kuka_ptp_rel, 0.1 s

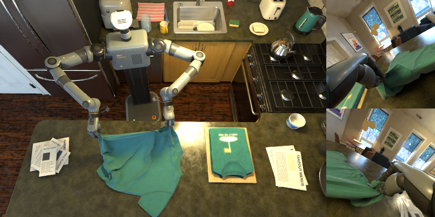R joints 82 87 -87 113 -144 49 -88, 630 -263 211, 40 4 -92, 89 -27 37, 0, tips 16 42 123, 24 50 125, 6 46 124, -14 43 56. L joints 42 75 -40 116 -145 55 -112, 615 197 212, 39 -8 -92, -92 -8 -39, 0, tips 11 -47 120, 22 -35 118, 6 -63 126, -13 -49 119. Torso joints 771. Base. Camera 1121 116 1459, -45 5 -89, 14 99 -1

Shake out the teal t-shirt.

R: PTP_REL {A1 0.83, A2 0.48, A3 -1.97, A4 1.47, A5 -0.66, A6 0.38, A7 1.08}
L: PTP_REL {A1 -1.14, A2 0.73, A3 -0.03, A4 2.15, A5 -0.67, A6 1.42, A7 1.72}
